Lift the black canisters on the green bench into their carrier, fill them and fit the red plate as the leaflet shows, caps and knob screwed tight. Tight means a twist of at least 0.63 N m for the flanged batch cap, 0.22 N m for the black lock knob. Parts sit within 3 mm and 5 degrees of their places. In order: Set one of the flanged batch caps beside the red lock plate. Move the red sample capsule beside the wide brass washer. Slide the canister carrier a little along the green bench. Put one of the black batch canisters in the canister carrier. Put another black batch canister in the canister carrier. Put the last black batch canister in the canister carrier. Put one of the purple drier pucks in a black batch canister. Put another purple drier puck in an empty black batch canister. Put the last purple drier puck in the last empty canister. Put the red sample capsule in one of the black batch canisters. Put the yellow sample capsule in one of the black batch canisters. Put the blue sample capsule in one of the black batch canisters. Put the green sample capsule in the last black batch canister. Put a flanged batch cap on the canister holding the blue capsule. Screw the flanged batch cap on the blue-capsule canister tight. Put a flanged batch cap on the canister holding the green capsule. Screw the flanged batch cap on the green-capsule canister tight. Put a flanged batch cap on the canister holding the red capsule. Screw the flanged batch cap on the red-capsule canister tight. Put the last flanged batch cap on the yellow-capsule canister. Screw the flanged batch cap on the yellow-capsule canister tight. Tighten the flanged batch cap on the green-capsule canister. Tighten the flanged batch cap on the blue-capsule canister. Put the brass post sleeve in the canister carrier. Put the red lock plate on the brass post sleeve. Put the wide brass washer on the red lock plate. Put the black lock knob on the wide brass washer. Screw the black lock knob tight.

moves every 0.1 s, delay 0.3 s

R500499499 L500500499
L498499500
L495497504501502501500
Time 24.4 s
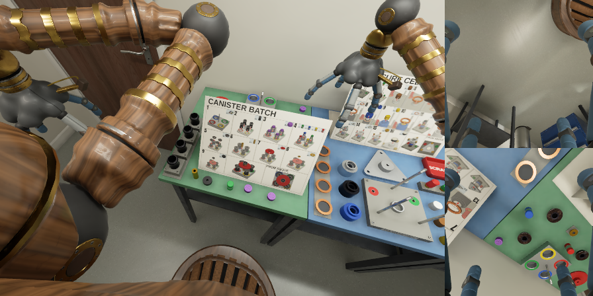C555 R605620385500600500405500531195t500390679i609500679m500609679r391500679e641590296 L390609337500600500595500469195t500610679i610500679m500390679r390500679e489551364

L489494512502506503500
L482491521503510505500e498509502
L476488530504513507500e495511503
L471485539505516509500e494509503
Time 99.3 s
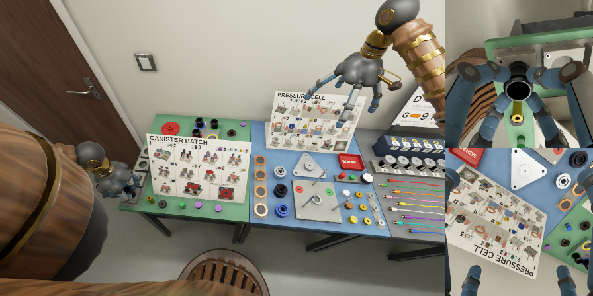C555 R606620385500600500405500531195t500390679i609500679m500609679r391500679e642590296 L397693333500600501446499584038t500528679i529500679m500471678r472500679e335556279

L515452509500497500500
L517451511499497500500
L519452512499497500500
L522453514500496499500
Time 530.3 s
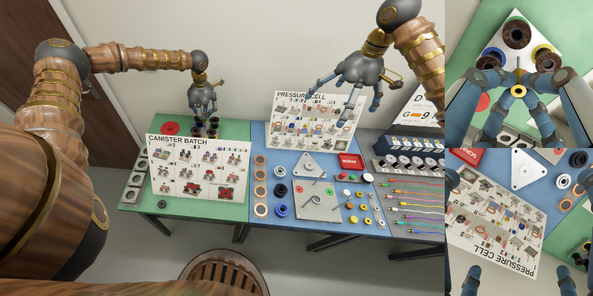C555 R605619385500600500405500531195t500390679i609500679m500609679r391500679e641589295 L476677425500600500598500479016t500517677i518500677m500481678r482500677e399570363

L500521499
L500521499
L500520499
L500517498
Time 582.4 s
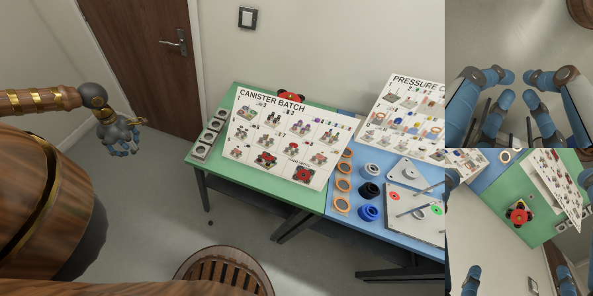C555 R606529385500600500405500531195t500390679i609500679m500609679r391500679e627506293 L400669368501600499583499444024t500522679i522500679m500479679r478500679e339556296

R501518498e497521504 L501518499e501520502
R501519498e497521503 L500518499e501520502
R501521498e498522503 L500519498e501522502
R501520498e498522503 L500519499e501522502
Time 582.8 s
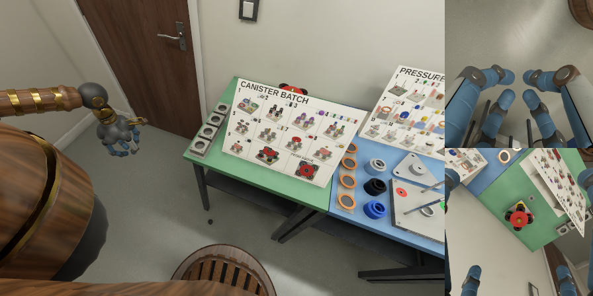C555 R605529385500600500405500531195t500390679i609500679m500609679r391500679e626506293 L400669368501600499583499444024t500522679i522500679m500479679r478500679e339556296

R501520498e498522503 L501520499e501522503
R501520498e498522504 L501519499e501521503
R501519498e498521504 L501518499e501521503
R501517498e497520503 L501517499e501520502
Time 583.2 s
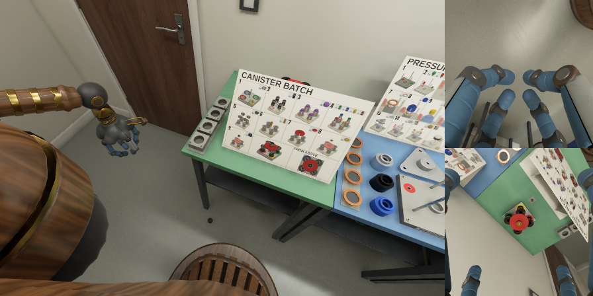C555 R605529385500600500405500531195t500390679i609500679m500609679r391500679e626506293 L400669368501600499583499444024t500522679i522500679m500479679r478500679e339556296

R501519498e497521503 L500519499e501521502
R501521498e498523503 L500520499e501522502
R501520498e498523503 L500520499e501522503
R501520498e498522503 L501519499e501521503
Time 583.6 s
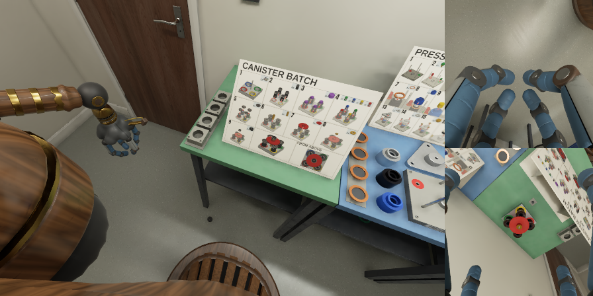C555 R605529385500600500405500531195t500390679i609500679m500609679r391500679e626506293 L400669368501600499583499444024t500522679i522500679m500479679r478500679e339556296

R500521498e498522503 L501520499e501522503
R501520498e497522503 L501519499e501522502
R501520498e498523503 L500520499e501523502
R501520498e498522503 L500520499e501522502
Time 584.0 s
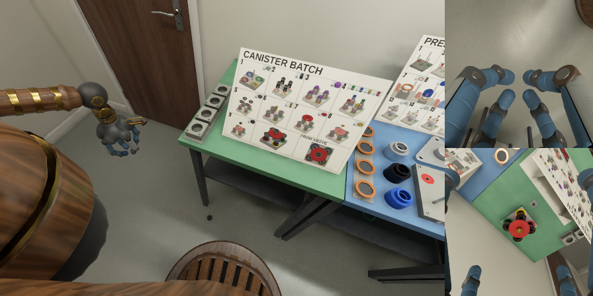C555 R605529385500600500405500531195t500390679i609500679m500609679r391500679e626506293 L400669368501600499583499444024t500522679i522500679m500479679r478500679e339556296

R501520498e498522503 L500520499e501522502
R501520498e498522503 L501520499e501522502
R500520499e498522503 L501519499e501521502
R500519499e498521503 L501518499e501520502
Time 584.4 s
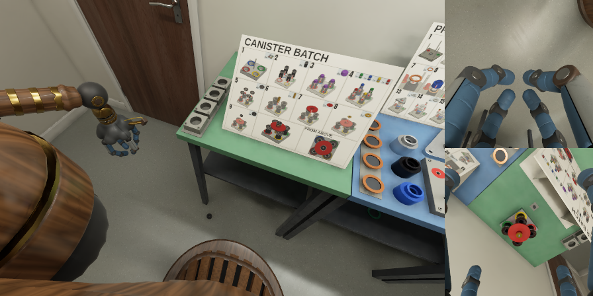C555 R606529385500600500405500531195t500390679i609500679m500609679r391500679e626506293 L400669368501600499583499444024t500522679i522500679m500479679r478500679e339556296

R501517498e497520503 L500516499e501519502
R501514498e495519503 L500514499e501517501
R501511498e495515504 L500510499e501514501
R500508498e497511503 L501507499e501510502
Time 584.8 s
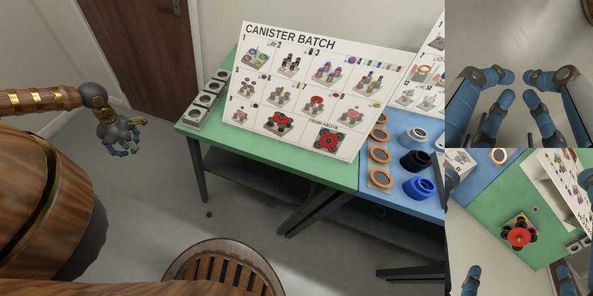C555 R605529385500600500405500531195t500390679i609500679m500609679r391500679e626506293 L401669368501600499583499444024t500522679i522500679m500479679r478500679e339556296

R500505498e498506503 L501504499
hold
L500500499
hold
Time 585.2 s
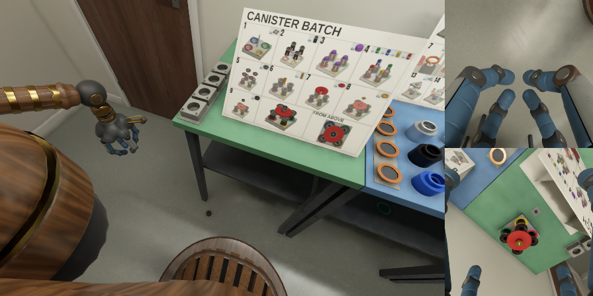C555 R605527385500600500405500531195t500390679i609500679m500609679r391500679e625504293 L400667368501600499583499444024t500522679i522500679m500479679r478500679e339553296

hold
L502502498t500501500m500499500
L507514491t500506500i506500500m500494500r494500500
L513527484t500512500i512500500m500488500r488500500
L516535481t500514500i515500500m500485500r485500500
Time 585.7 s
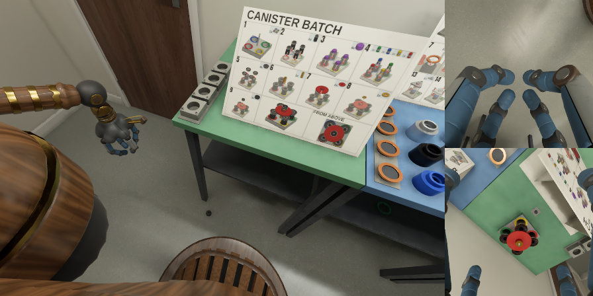C555 R605528385500600500405500531195t500390679i609500679m500609679r391500679e625504293 L400667368501600499583499444024t500522679i522500679m500478679r478500679e339554296

Re498501502 L519538478t500510500e502528506
L519540477e503529507
L519540477501499500500e504534505
L520540477e504536503
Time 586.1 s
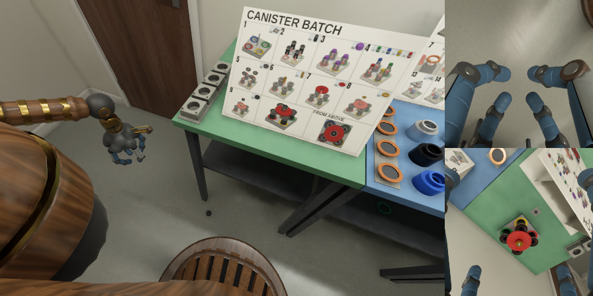C555 R605528385500600500405500531195t500390679i609500679m500609679r391500679e625504293 L406680362501600499583499444049t500535679i534500679m500466678r466500678e339565297

L520540477
L519540477
L519540477
L520540479e510537502
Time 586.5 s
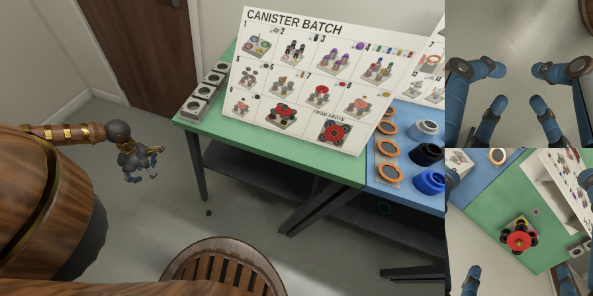C555 R605527385500600500405500531195t500390679i609500679m500609679r391500679e625504293 L415699352501600499583499445056t500538679i537500679m500462679r463500679e340580298

L521540481e513538504
L522541484e515540503
L523541487500499500500e517540504
L523539490e519538505
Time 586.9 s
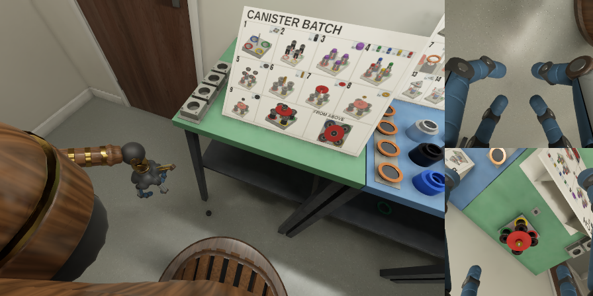C555 R605528385500600500405500531195t500390679i609500679m500609679r391500679e625504294 L423718342501600499583499445056t500538679i538500679m500462679r462500679e345597298

L523538492e521537505
L524538495e523536506
L525538498501500500500e525535507
L526537501e527534508
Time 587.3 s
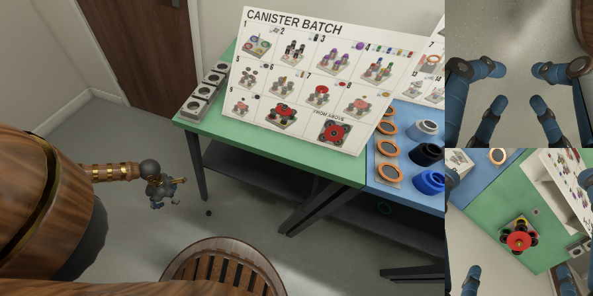C555 R605527385500600500405500531195t500390679i609500679m500609679r391500679e625504294 L433736337501600499584499446056t500538679i538500679m500462679r462500679e353614300

L526536502e528532507
L526536502e529531506
L525537503e531530505
L525537503501499500500e532530504
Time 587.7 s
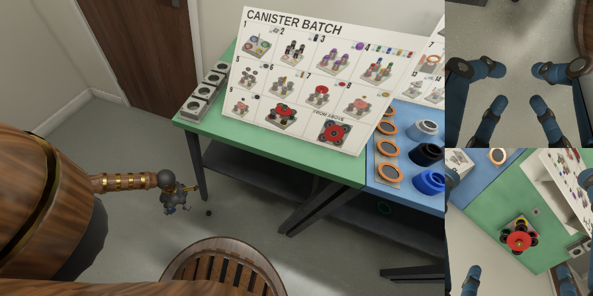C555 R605528385500600500405500531195t500390679i609500679m500609679r391500679e625504294 L445754337500600499584499446056t500538679i538500679m500462679r462500679e365629303

L526536502e533529504
L526536502e534527503
L526537503e536526501
L526537503e538525500
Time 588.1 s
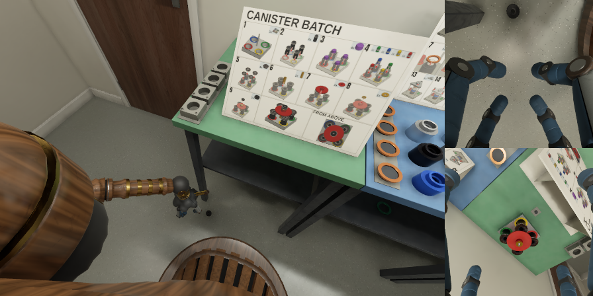C555 R605528385500600500405500531195t500390679i609500679m500609679r391500679e625504293 L456771338500600499584499446056t500538679i538500679m500462679r462500679e379643305

L525536502e538524499
L522531502e535520499
L517525502
L509513501
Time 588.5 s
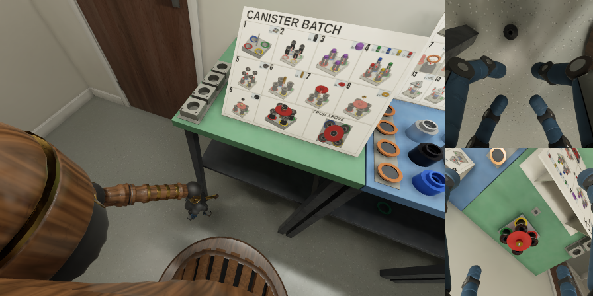C555 R605528385500600500405500531195t500390679i609500679m500609679r391500679e625504293 L468788339500600499584499446056t500538679i538500679m500462679r462500679e395654306

L503503500
hold
hold
hold
